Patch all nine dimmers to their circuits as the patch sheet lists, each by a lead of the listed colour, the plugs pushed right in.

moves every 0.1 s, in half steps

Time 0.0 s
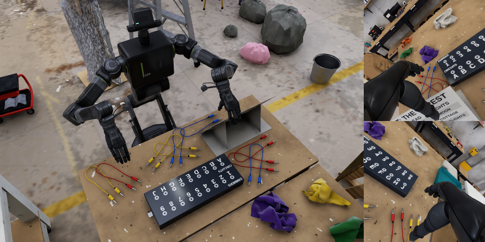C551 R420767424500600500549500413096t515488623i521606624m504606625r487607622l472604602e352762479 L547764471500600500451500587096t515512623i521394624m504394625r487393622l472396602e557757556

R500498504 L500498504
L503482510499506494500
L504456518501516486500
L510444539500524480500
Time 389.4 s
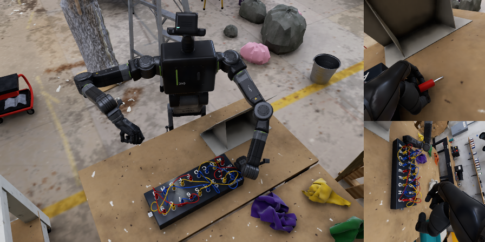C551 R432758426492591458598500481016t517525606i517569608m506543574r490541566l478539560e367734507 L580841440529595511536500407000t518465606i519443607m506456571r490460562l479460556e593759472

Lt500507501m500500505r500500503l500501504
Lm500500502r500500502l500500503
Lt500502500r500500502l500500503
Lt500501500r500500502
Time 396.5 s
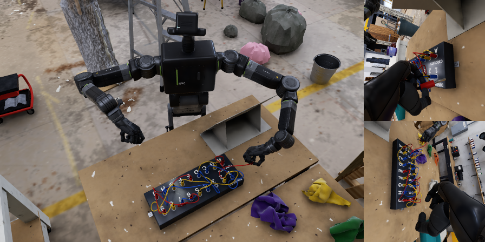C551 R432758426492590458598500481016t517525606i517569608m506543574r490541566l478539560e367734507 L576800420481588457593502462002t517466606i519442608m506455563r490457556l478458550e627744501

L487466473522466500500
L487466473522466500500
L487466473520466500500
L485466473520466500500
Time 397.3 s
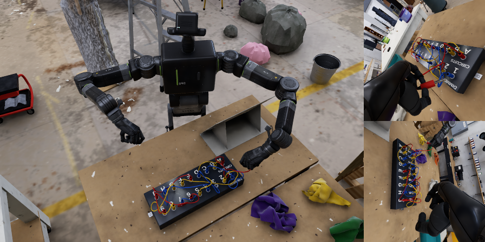C551 R432758426492591458598500481016t517525606i517569608m506543574r490541566l478539560e367734507 L570788410497598482599505511002t517466606i519442608m506455563r490457556l478458550e621737491

L470476479522464500500e479472472
L466482481520464500500
L464488486518466498500
L465490490511466493500
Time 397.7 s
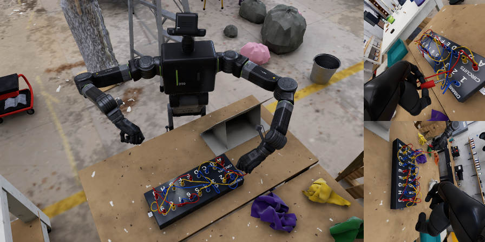C551 R432758426492591458598500481016t517525606i517569608m506543574r490541566l478539560e367735507 L564785406500600496593501536002t517466606i519442608m506455563r490457556l478458550e617733485

L467496493500464484500
L470500497490464479500
L472502501486466477500
L474504501486468477500
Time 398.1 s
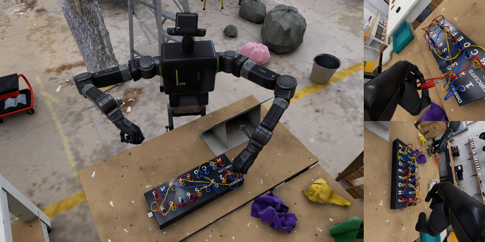C551 R432758426492591458598500481016t517525606i517569608m506543574r490541566l478539560e367735507 L558785405514599495582491557002t517466606i519442608m506455563r490457556l478458550e615727483

L472504501488468477500e474460479
L474506503490468477500
L474508505490468477500t503484491
L474512505488466477500
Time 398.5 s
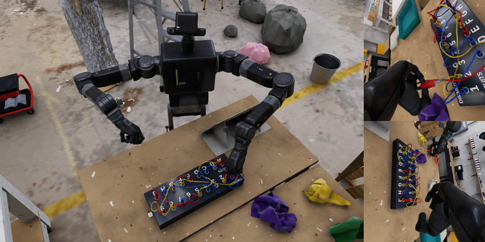C551 R432758426492591458598500481016t517525606i517569608m506543574r490541566l478539560e367734507 L553787405532595492565484575002t517466606i519442608m506455563r490457556l478458550e609720479

L476508503486466477500
L476508503488468477500
L476510503488468477500
L476512503488466477500
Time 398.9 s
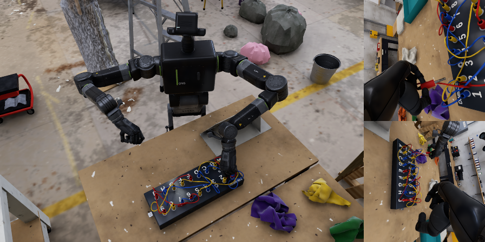C551 R432758426492591458598500481016t517525606i517569608m506543574r490541566l478539560e367734507 L548789405548587493543483588002t518466606i519442608m506455563r490457556l478458550e599718472

L478512502488468477500
L478514504488468477500e420502462
L480516504490468477500
L482516504488468477500
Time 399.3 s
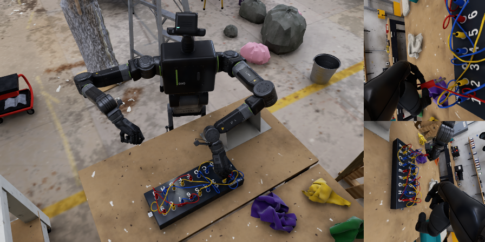C551 R432758426492591458598500481016t517525606i517569608m506543574r490541566l478539560e367734507 L544792405562578499519486597002t518466606i519442608m506455563r490457556l478458550e584719464

L482518504488468477500
L484520504488468477500
L486522501490468477500
L490524503489468475500
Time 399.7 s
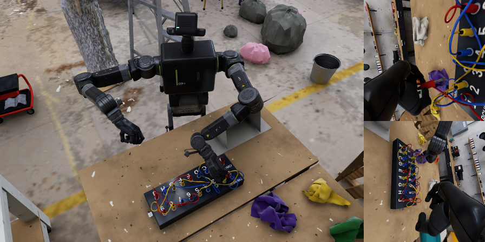C551 R432758426492591458598500481016t517525606i517569608m506543574r490541566l478539560e367734507 L541796406573568509495493600002t518466606i519442608m506455563r490457556l478458550e568725459

L492528503489468475500
L492540503490474481500
L492558503e460570502
L494556503498496498500e480566504
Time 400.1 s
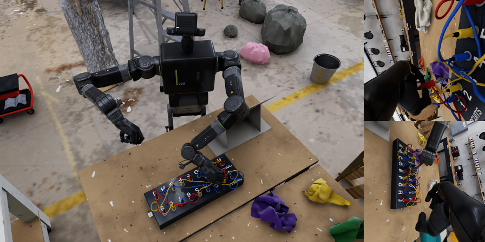C551 R432758426492591458598500481016t517525606i517569608m506543574r490541566l478539560e367734507 L539804406579559518477500597003t518466606i519442608m506455563r490457556l478458550e555736458

L500534504e492538503
Le496510500
hold
L500498502
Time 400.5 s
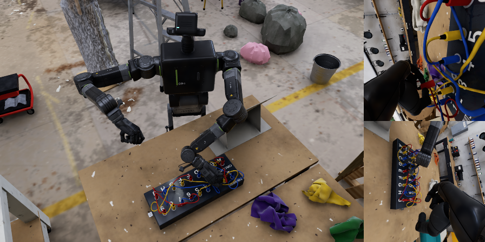C551 R432758426492591458598500481016t517525606i517569608m506543574r490541566l478539560e367734507 L539808406579559518477500597003t518466606i519442608m506455563r490457556l478458550e554741459

hold
L502508502
L504516502e502522504
L504520502e500530504
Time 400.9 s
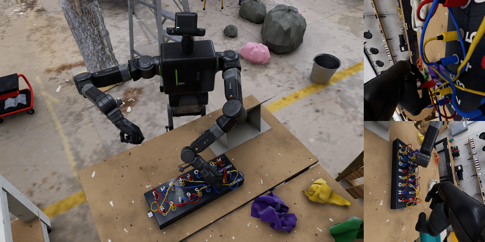C551 R432758426492591458598500481016t517525606i517569608m506543574r490541566l478539560e367734507 L539810406579559518477500597003t518466606i519442608m506455563r490457556l478458550e554743459

L504518502e498528504
L500514502e496524504
L498510500e492520503
L496504496e490518503
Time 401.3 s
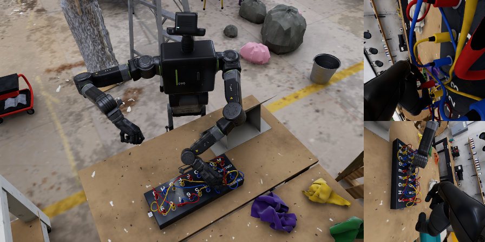C551 R432758426492591458598500481016t517525606i517569608m506543574r490541566l478539560e367734507 L539814406579559519477500597003t518466606i519442608m506455563r490457556l478458550e554748460

L493500495e488516503
L493498495e488516503
L495498494e488514501
L498498496e494512503
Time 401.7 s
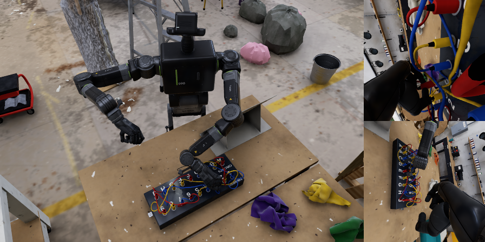C551 R432758426492591458598500481016t517525606i517569608m506543574r490541566l478539560e367734507 L537814405579559519477500597003t518466606i519442608m506455563r490457556l478458550e553750461

L500498500e498510502
L505494506e506500499
L509494511e512490497
L513492513
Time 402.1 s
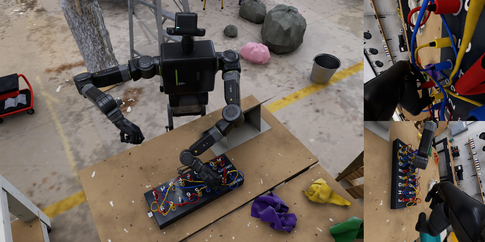C551 R432758426492591458598500481016t517525606i517569608m506543574r490541566l478539560e367734507 L538813405579559518477500597002t518466606i519442608m506455563r490457556l478458550e554751461

L513490513
hold
hold
hold
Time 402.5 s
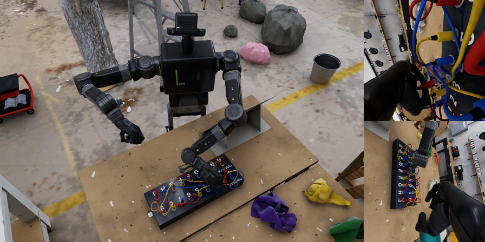C551 R432758426492591458598500481016t517525606i517569608m506543574r490541566l478539560e367734507 L539812406579559518477500597002t518466606i519442608m506455563r490457556l478458550e557749460

L502496504
L502498504498500500500
L504502504496500500500
L502508504
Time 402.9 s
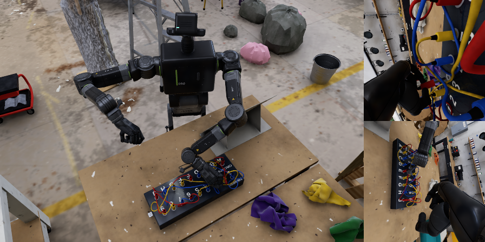C551 R432758426492591458598500481016t517525606i517569608m506543574r490541566l478539560e367734507 L539813407579559517477502597002t518466606i519442608m506455563r490457556l478458550e557750460

L502510502
L500510502
L500508502
L498506502
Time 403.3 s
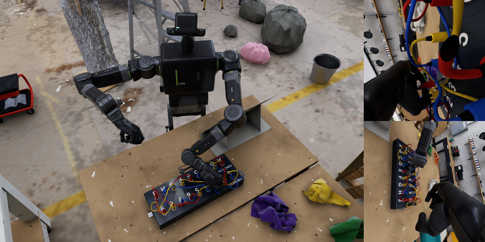C551 R432758426492591458598500481016t517525606i517569608m506543574r490541566l478539560e367734507 L539815407579559517477502597002t518466606i519442608m506455563r490457556l478458550e556751461

L496504500
L492502501
hold
hold
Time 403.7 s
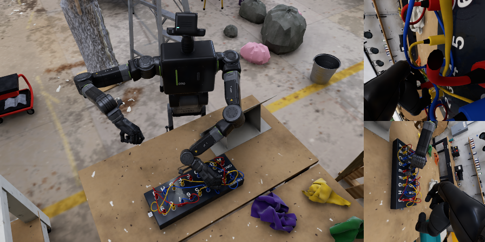C551 R432758426492591458598500481016t517525606i517569608m506543574r490541566l478539560e367734507 L538816406579559517477502597003t518466606i519442608m506455563r490457556l478458550e554752461

L500498502
hold
hold
L494506501499500508500
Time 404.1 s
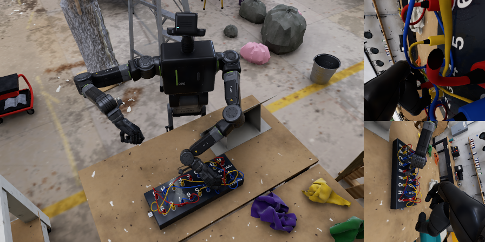C551 R432758426492591458598500481016t517525606i517569608m506543574r490541566l478539560e367734507 L538816406578560517477502597003t518466606i519442608m506455563r490457556l478458550e554752461

L488516499499500514500
L490528501500500516500
L496536504500500516500t503483490i504518488
L500538504
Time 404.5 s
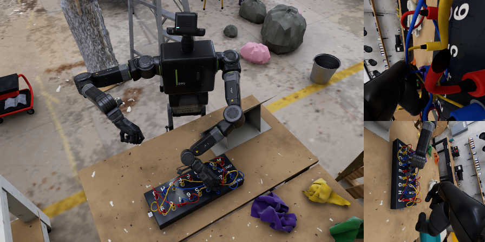C551 R432758426492590458598500481016t517525606i517569608m506543574r490541566l478539560e367734507 L535820406572567517477501597003t516466606i518442608m506455563r490457556l478458550e555754461

L503540506
L503532506
hold
L505520506
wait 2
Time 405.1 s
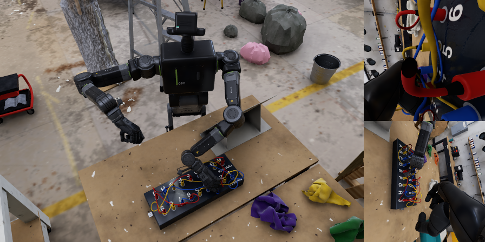C551 R432758427492590458598500481016t517525606i517569608m506543574r490541566l478539560e367734507 L535822406571568516477502597003t516466606i518442608m506455563r490457556l478458550e555755462

L502512504t503485492i503516490m500500501r500500501l500500501
L502504502t502493497i501506495m500501505r500500503l501502502
L502500502t501504499i499494499m500501509r500502507l501503505
L498494500t501508501i499490499m500499507r500502508l501502508
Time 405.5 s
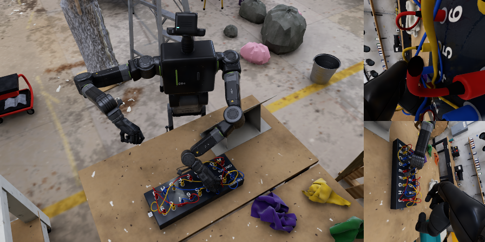C551 R432758426492591458598500481016t517525606i517569608m506543574r490541566l478539560e367734507 L535822406571569516477500597005t517468606i518439607m506456570r490459560l479461554e555755462

L483470496t501509502i499489500m500500503r500502507
L467444493502502500500t500506501i499494500m500500502r500501506e482492500
L457414492501510508500m500501503e502482496
L464400498500518516500t500500499r500500501e529464489
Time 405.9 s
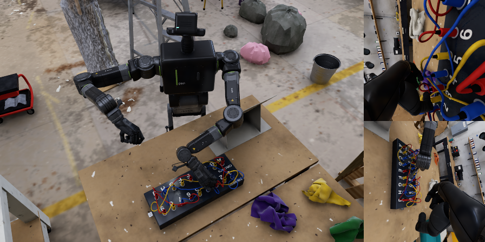C551 R432758426492591458598500481016t517525606i517569608m506543574r490541566l478539560e367734507 L528810404569571514481499598017t517476607i517430607m506456573r490460567l479461559e554753461

L497396508498522518500r500500499e569450489
L531410523500522520500e600452497
L568436537500520520500e628474515
L592462549500520520500
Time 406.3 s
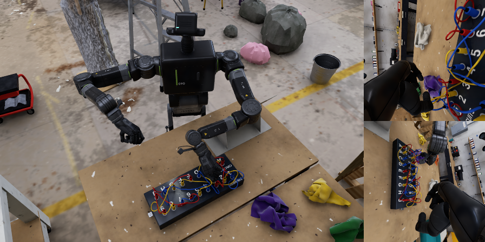C551 R432758426492591458598500481016t517525606i517569608m506543574r490541566l478539560e367734507 L534794408560580503497499600017t517475606i517430607m506457574r490460566l479461559e573744461

L606482555502520518500
L606490555502518516500
L606494555501516514500
L604496555501514514500e624488587
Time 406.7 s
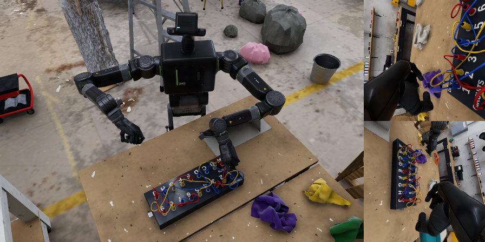C551 R432758426492591458598500481016t517525606i517569608m506543574r490541566l478539560e367734507 L555792419551586496510499599017t517475606i517430607m506457574r490460566l479461559e603744474

L606494555501512512500e613482597
L606494555501510510500e606480607
L606494553501510510500
L604494553501508508500
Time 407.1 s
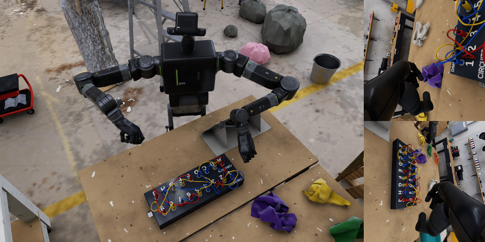C551 R432758426492591458598500481016t517525606i517569608m506543574r490541566l478539560e367734507 L576792429544589492518500598017t517475606i517430607m506457574r490460566l479461559e624740495

L602492552501506506500
L591494547500504504500
L557496528500504504500
L521498512500502502500
